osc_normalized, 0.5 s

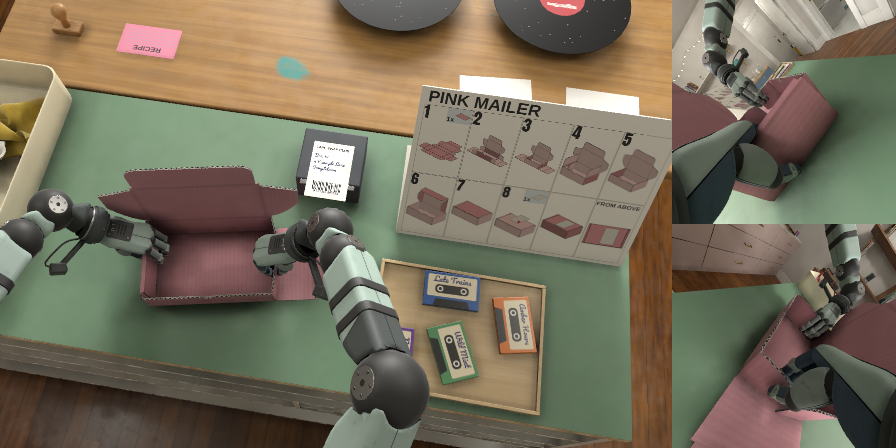R 573 -159 46, -2 0 -100, 11 99 -1, 0, tips 13 33 104, 18 44 105, 4 44 105, -11 40 102. L 604 70 16, -4 -20 -98, 9 97 -21, 5, tips 12 -31 104, 18 -50 105, 3 -48 104, -11 -47 102. Base. Camera 224 -263 1100, 38 0 -92, 1 -100 1

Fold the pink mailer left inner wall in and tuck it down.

[0.030, 0.007, -0.036, -0.010, 0.211, 0.008, 1.00, 0.000, 0.000, 0.000, 0.000, 0.000, 0.000, -0.001, -0.004, -0.007, 0.000, 0.000, 0.000, 0.000, 0.000, 0.000, 0.000, 0.000, 0.000, 1.00, 0.000, 0.000, 0.000, 0.000, 0.000, 0.000, 0.000, 0.000, 0.000, 0.000, 0.000, 0.000, 0.000, 0.000, 0.000]
